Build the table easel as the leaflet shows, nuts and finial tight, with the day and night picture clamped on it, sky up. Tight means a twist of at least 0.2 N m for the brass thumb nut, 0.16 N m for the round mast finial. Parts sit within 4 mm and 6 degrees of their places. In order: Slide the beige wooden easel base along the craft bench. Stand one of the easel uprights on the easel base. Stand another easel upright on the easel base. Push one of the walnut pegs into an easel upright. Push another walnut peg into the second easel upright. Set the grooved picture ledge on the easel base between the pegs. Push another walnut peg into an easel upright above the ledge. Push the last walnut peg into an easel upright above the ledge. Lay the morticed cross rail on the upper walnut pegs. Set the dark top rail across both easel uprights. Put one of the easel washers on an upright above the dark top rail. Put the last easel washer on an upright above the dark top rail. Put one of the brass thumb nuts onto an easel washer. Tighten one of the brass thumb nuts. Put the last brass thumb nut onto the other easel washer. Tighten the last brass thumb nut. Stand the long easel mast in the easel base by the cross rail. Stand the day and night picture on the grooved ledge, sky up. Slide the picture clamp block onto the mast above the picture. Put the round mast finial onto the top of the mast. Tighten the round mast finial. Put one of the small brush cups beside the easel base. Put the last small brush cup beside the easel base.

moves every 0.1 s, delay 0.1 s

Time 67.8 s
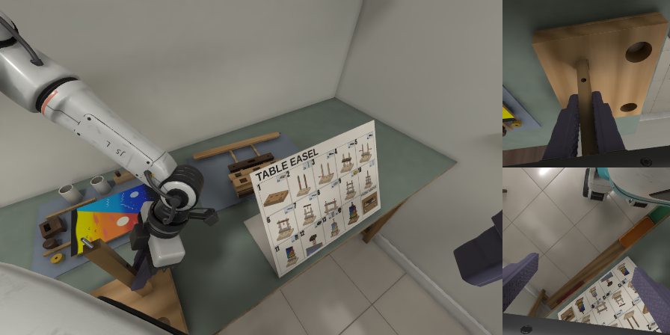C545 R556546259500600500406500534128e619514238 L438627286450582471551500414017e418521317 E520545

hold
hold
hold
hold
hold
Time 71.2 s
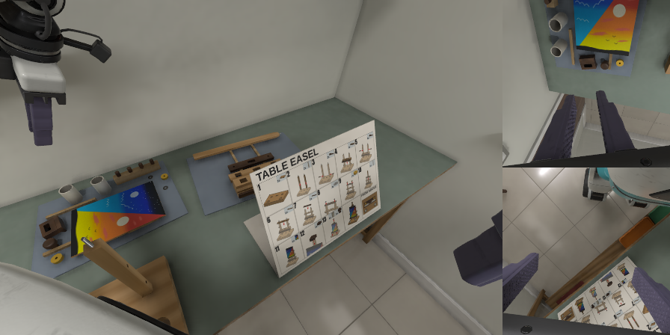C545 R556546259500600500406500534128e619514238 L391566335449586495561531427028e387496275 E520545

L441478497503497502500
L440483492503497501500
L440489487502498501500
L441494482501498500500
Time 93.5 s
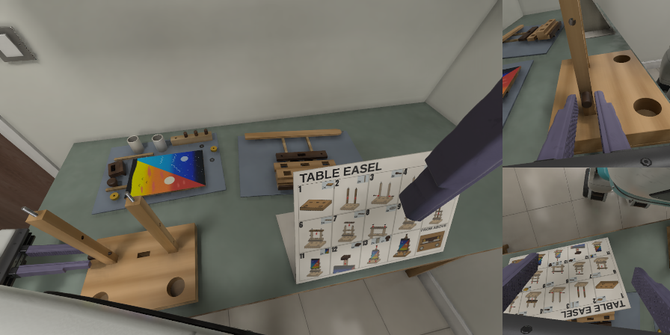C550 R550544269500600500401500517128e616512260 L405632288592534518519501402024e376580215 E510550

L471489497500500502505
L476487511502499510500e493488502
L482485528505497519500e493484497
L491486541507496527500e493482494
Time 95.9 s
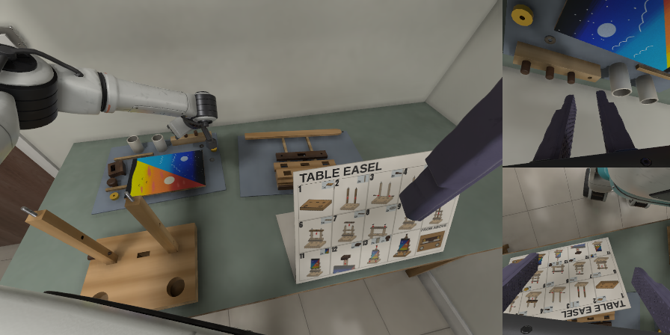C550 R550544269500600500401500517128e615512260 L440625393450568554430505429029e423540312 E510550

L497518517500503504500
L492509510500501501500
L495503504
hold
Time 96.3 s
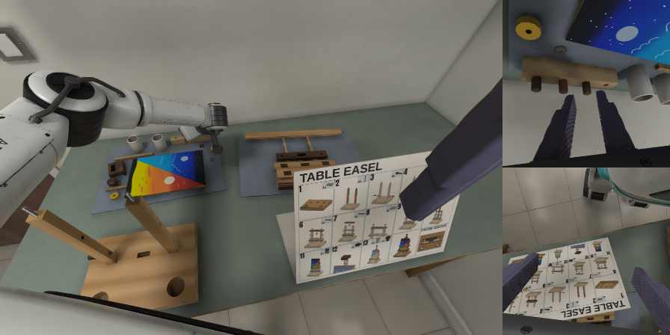C550 R550544269500600500401500517128e616512260 L441632400448565556427500432029e434549313 E510550

hold
hold
hold
L494505505
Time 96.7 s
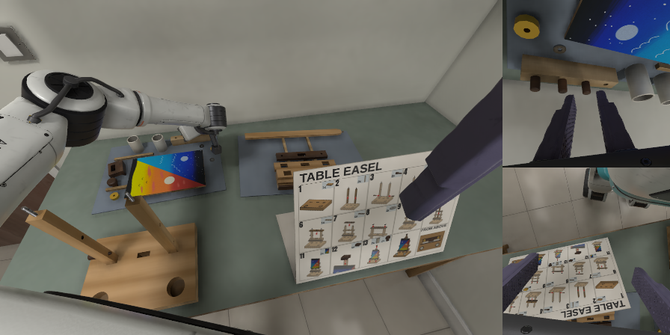C550 R550544269500600500401500517128e616512260 L440632400448565556427500432029e434549313 E510550

L489510511501500501500
L489513512
L490513511e502518496
L491511510
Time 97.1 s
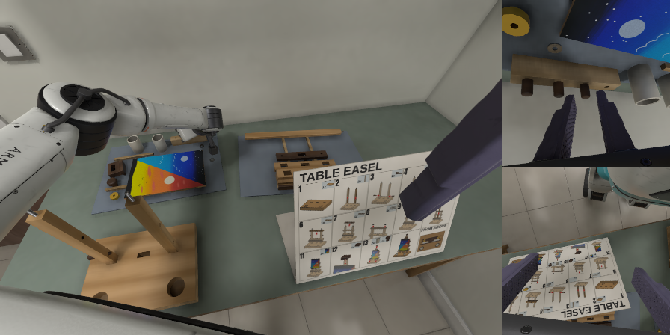C550 R550544269500600500401500517128e616512260 L436636404447564556427500432029e435553313 E510550

L491509508
L496505505
hold
hold
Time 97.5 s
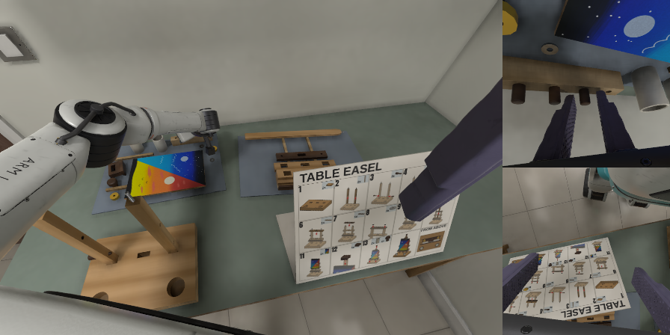C550 R550544269500600500401500517128e616512260 L433639407447564556427500432029e437559312 E510550

L500500500500500500471
hold
hold
hold
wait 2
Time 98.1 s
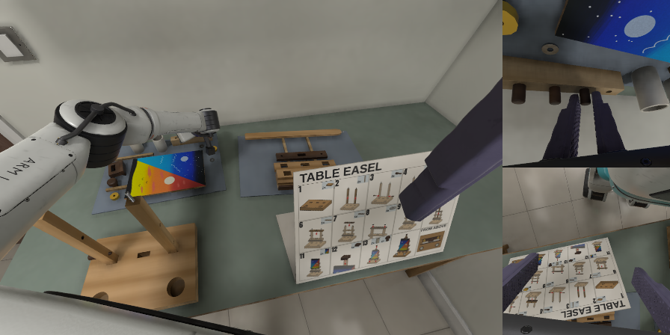C550 R550544269500600500401500517128e616512260 L433639407447564556427500432013e437559312 E510550

hold
hold
L500489500
L500477500
L500470500
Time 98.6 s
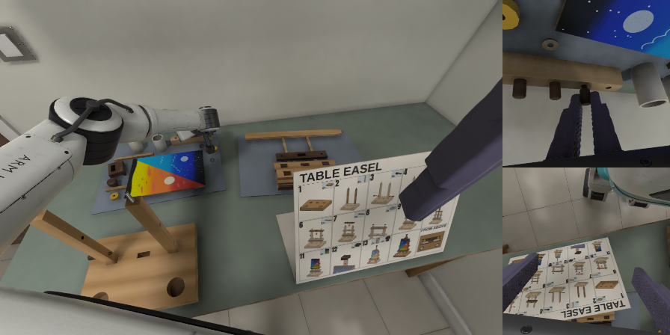C550 R550544269500600500401500517128e616512259 L434636407447563557427500432013e436558312 E510550

L500469498499501500500
L505471487494505503500
L510476473488510506500
L515489459482515510500
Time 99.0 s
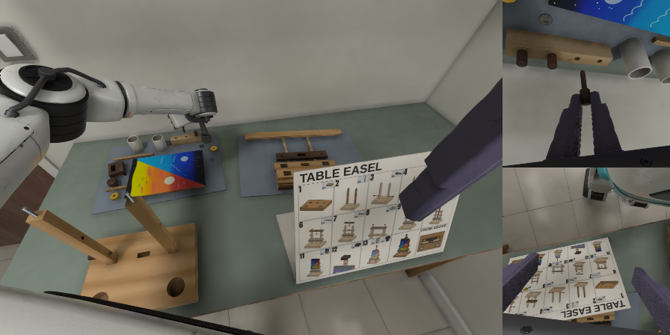C550 R550544269500600500401500517128e616512260 L435623403449565556423494437013e429547313 E510550

L519502449478518512500
L521509444477519513500
L520510443476520513500
L520510443475520513500
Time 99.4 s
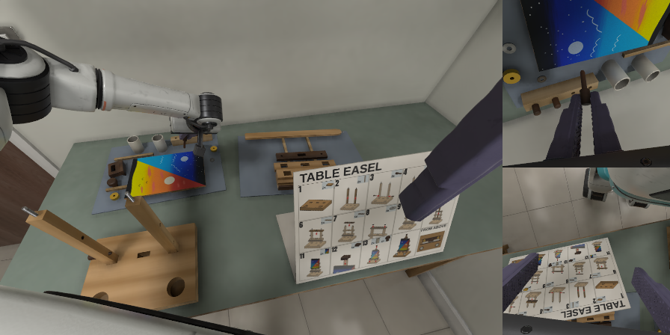C550 R550544269500600500401500517128e616512260 L444624381452573548413464467013e422538312 E510550

L520510443475520513500
L520509443476520513500
L520509443476521513500
L520509443476521513500
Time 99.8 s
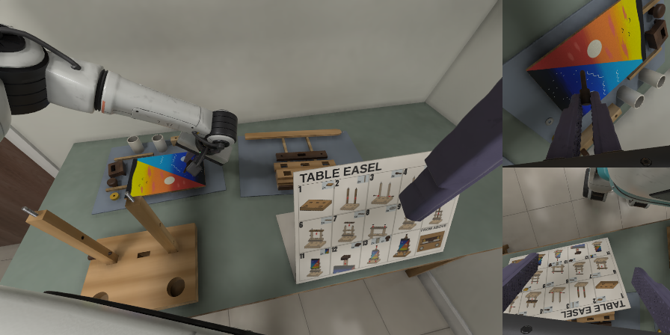C550 R550544269500600500401500517128e616512260 L452627356450579536419443511013e425534312 E510550

L520509443476520513500
L520509443475520513500
L520508443476520513500
L520507444476520513500
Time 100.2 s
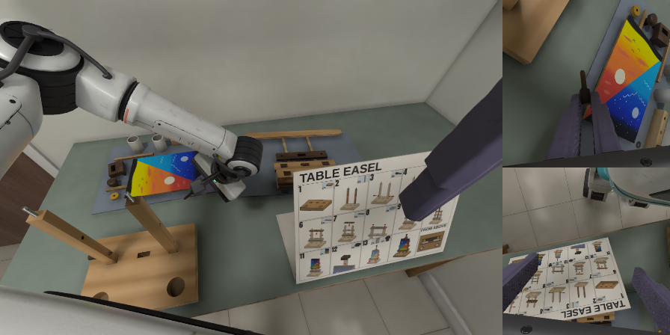C550 R550544269500600500401500517128e616512260 L461631331444579524441441556013e434535314 E510550

L518507444476520513500
L514507446477519512500
L509506450480518511500
L496503465486512507500
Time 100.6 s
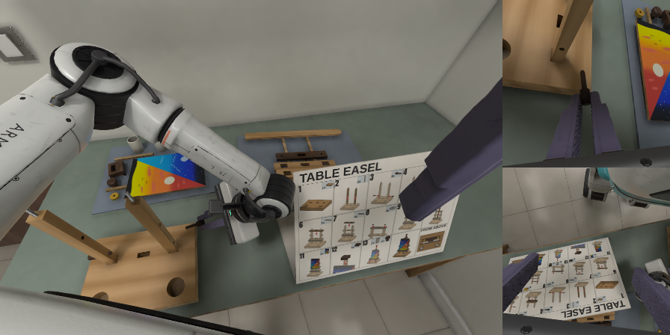C550 R550544269500600500401500517128e615512260 L468633307435574516473458587013e449541313 E510550

L485501482493505503500
L486501493497501501500
hold
hold
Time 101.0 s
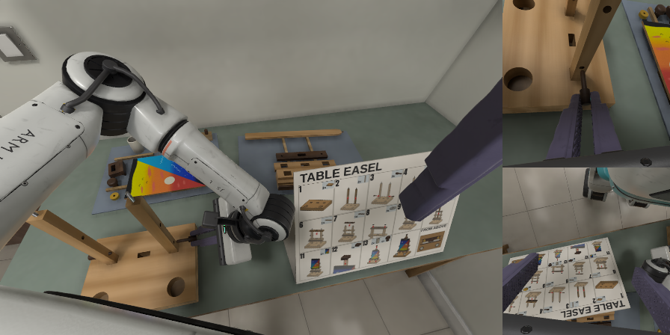C550 R550544269500600500401500517128e616512260 L464634300433573514483466592013e451543313 E510550

hold
L500501500
L499501500500499501500
L499501500
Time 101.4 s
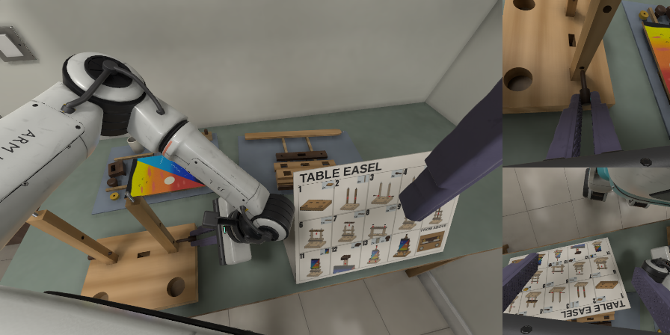C550 R550544269500600500401500517128e616512260 L464634300433572514483466592013e451544313 E510550

L497501499
L496500499
L495500499
L495500499
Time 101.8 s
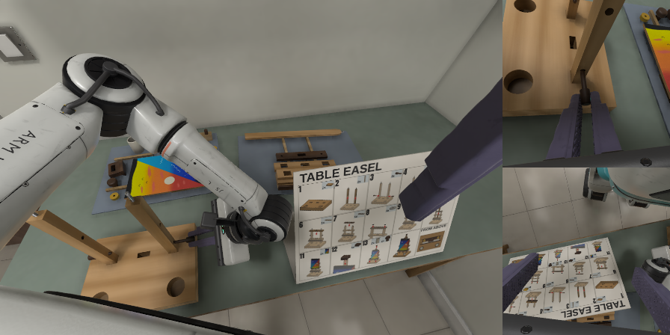C550 R550544269500600500401500517128e616512260 L462634299432572514482466592013e451544313 E510550

L495500499
L495500499
L494500499
L494500499
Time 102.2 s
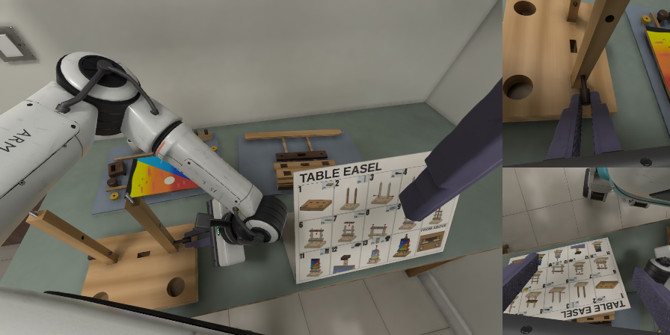C550 R550544269500600500401500517128e616512260 L460634299432572514482466592013e449544313 E510550

L495500499
L495500499
L495500500
L495500500
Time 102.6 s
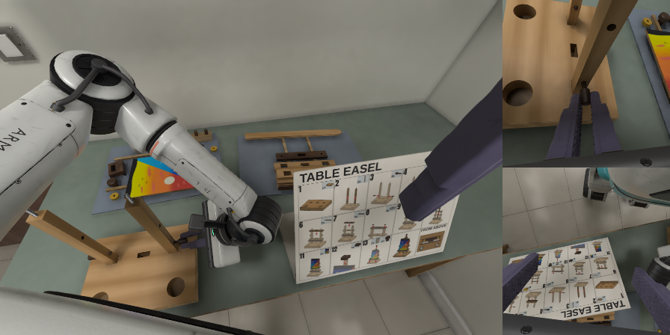C550 R550544269500600500401500517128e616512260 L458634298432572514482466592013e447543314 E510550

L495500499
L494500498
L494500499
L495500499
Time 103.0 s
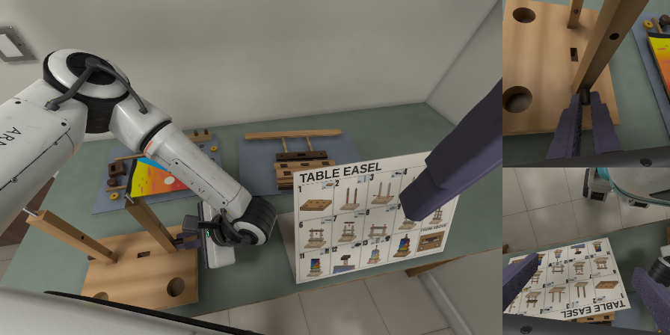C550 R550544269500600500401500517128e616512260 L455634298432572514482466592013e445543314 E510550

hold
hold
L499500500500500501515
L499500500500500501511
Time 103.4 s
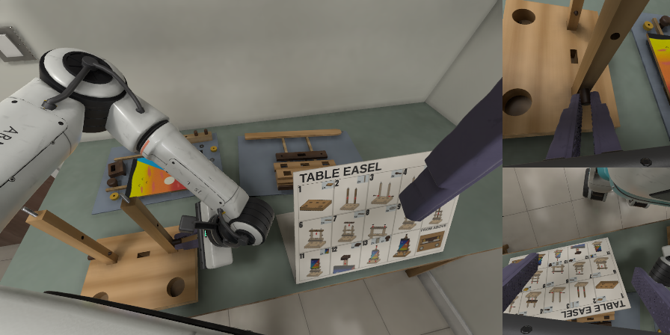C550 R550544269500600500401500517128e616512260 L454634298432572514482466592013e444543314 E510550

hold
hold
hold
hold
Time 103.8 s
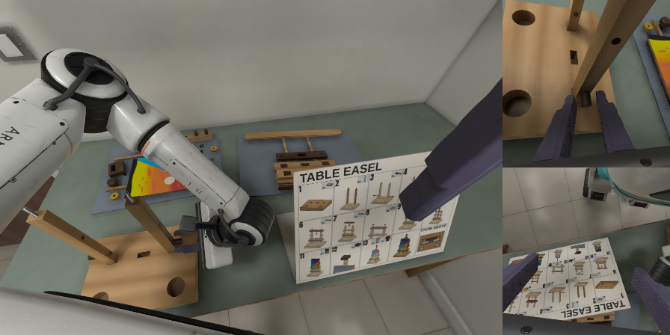C550 R550544269500600500401500517128e616512260 L454634298432572514483465592026e444543314 E510550

hold
hold
hold
hold
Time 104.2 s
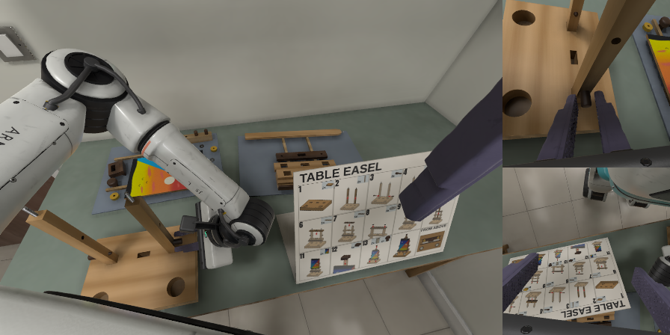C550 R550544269500600500401500517128e616512260 L454634298431572514483465592024e444543314 E510550

hold
L508491498
L517482496
Re500500500 L522478496e515486498
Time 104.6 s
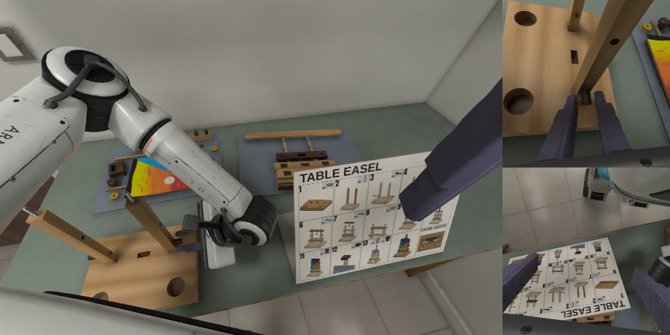C550 R550544269500600500401500517128e616512260 L457632297432572514483466592024e445542314 E510550

L521478496500498499540
L518480498501488496540
L514484501501476492540
L508491505501466488540
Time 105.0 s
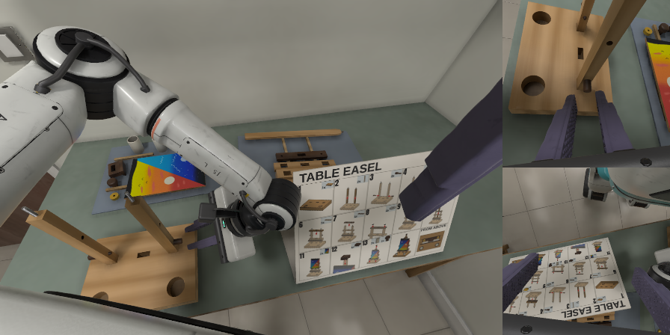C550 R550544269500600500401500517128e615512260 L465623296434575506470466589038e449537313 E510550

L503499507502460487523
L502502508501457489500
L504501509499457491500
L508501509497457494500e469504495
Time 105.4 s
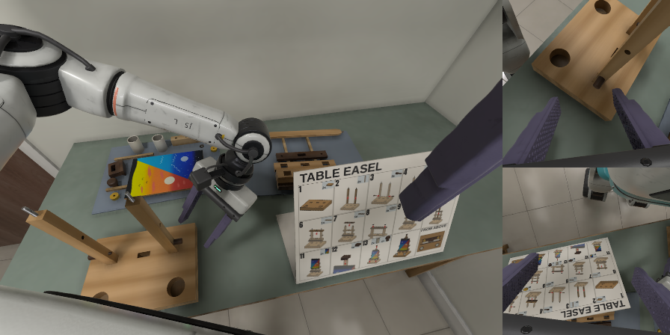C550 R550544269500600500401500517128e616512260 L467621299455585472419474553072e431536313 E510550

L510501510495456498500e476506495
L513500511493456501500
L515500511491457504500
L518499511489459507500
